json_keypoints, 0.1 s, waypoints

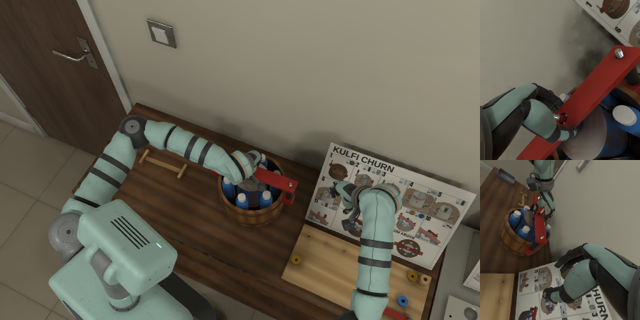R 587 -246 288, 0 0 -100, 48 88 0, 40, tips 12 13 105, 17 65 105, 3 65 105. L 566 36 192, -1 6 -100, -97 -23 -1, 34, tips 13 -15 105, 18 -62 105, 3 -62 105. Base. Camera 64 -359 1352, 38 33 -86, 62 -79 -4
{"right": {"points": [586.4, -246.5, 408.4, 572.3, -272.7, 288.4, 600.8, -220.1, 288.4], "thumb": [12.2, 12.8, 104.7], "index": [17.4, 65.2, 105.3], "middle": [3.2, 65.3, 105.1]}, "left": {"points": [566.5, 28.2, 311.9, 539.3, 29.7, 191.9, 592.2, 42.1, 192.4], "thumb": [13.0, -14.8, 104.8], "index": [17.8, -61.5, 105.3], "middle": [2.7, -62.1, 105.3]}, "base": [0.0, 0.0, 0.000]}

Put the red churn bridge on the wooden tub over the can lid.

{"right": {"points": [586.1, -247.2, 408.6, 571.9, -272.9, 288.5, 600.5, -220.3, 288.8], "thumb": [12.3, 13.0, 104.7], "middle": [3.2, 64.9, 105.0]}, "left": {"points": [566.6, 27.7, 313.0, 546.3, 31.8, 193.2, 584.7, 40.8, 193.5], "thumb": [14.9, -39.4, 98.3], "index": [16.8, -45.6, 101.3], "middle": [3.4, -53.3, 102.7]}}
